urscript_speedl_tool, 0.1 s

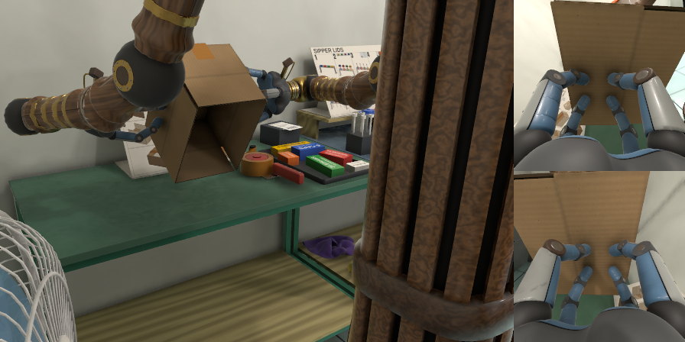R -62 222 1213, -82 3 -57, -55 23 80, 53, tips 0 -35 179, 36 3 179, 3 38 180, -34 0 179. L -250 221 1088, 84 2 53, 52 -23 -82, 53, tips 0 35 179, 37 -3 179, 4 -38 179, -35 0 178. Base. Camera 1296, 0 33 94, 100 -1 0

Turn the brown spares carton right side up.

speedl(in_tool([0.008, -0.015, 0.001, -0.04, 0.06, 0.99]), a=5) # right
rq_move(176) # right
set_thumb([0.000, 0.000, 0.000]) # right
set_index([-0.007, -0.018, -0.001]) # right
set_middle([-0.013, -0.008, 0.002]) # right
set_ring([0.000, 0.000, 0.000]) # right
speedl(in_tool([0.012, 0.020, 0.007, 0.05, 0.08, -1.02]), a=5) # left
rq_move(182) # left
set_thumb([0.000, 0.000, 0.000]) # left
set_index([0.000, 0.000, 0.000]) # left
set_middle([-0.010, 0.009, 0.001]) # left
set_ring([0.000, 0.000, 0.000]) # left
set_base([0.000, 0.000, 0.00])
